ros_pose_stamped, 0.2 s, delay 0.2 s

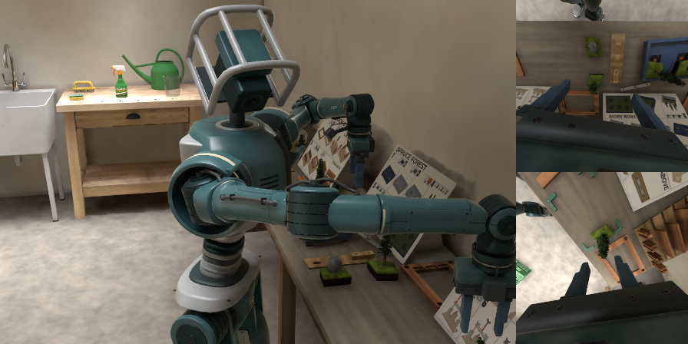R 593 -298 290, -1 0 -100, 99 16 -1, 45. L 269 329 314, 0 0 -100, -29 96 0, 110. Base. Camera 491 -1229 877, -30 89 -34, 95 32 0
right_pose: {position: {x: 0.5927, y: -0.2977, z: 0.2895}, orientation: {x: -0.647, y: -0.763, z: 0.000, w: 0.004}}
right_gripper: {position: 0.0454}
left_pose: {position: {x: 0.2692, y: 0.3289, z: 0.3145}, orientation: {x: -0.147, y: 0.989, z: 0.001, w: 0.001}}
left_gripper: {position: 0.1100}
base: {forward: 0.0000, left: 0.0000, turn_left: 0.000}

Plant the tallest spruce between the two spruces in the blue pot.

right_pose: {position: {x: 0.5993, y: -0.2922, z: 0.2539}, orientation: {x: -0.643, y: -0.766, z: 0.001, w: 0.004}}
left_pose: {position: {x: 0.2692, y: 0.3288, z: 0.3145}, orientation: {x: -0.147, y: 0.989, z: 0.001, w: 0.001}}
base: {forward: -0.0001, left: 0.0001, turn_left: 0.000}
